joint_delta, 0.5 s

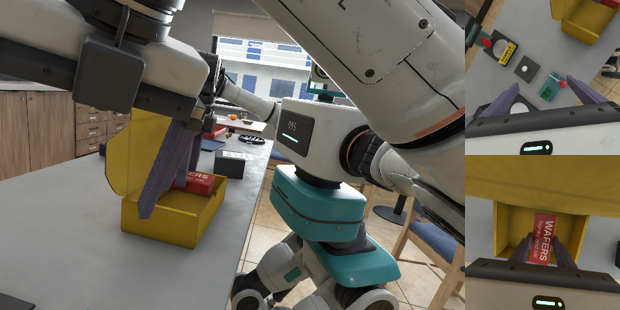R joints 107 4 -88 87 -77 96 -74, 416 43 95, 6 -3 -100, -39 -92 0, 52. L joints 103 60 -69 73 99 -103 -54, 537 393 198, 28 -27 -92, -92 -34 -18, 128. Torso joints 205. Base. Camera 447 631 319, -22 -94 -25, -97 19 14

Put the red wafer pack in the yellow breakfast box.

R440504452529442441515490 B500500500
